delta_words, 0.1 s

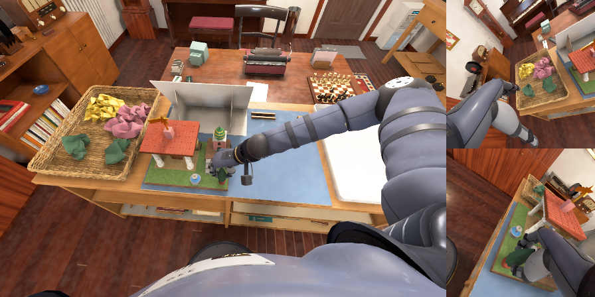R -5 609 292, -2 100 -2, -97 -2 23, 25, tips 15 24 124, 24 66 125, 6 64 125, -10 43 56, -22 42 51. L -523 251 178, 0 100 0, 20 0 -98, 96, tips 15 12 123, 21 -106 124, 4 -106 125, -13 -107 122, -28 -104 102. Base. Head -11 56. Camera 715, 0 83 56, 100 0 0

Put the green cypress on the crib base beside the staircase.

R down 3 close 14t501512497i499493498m500497499r500500500l501499501 B500500500
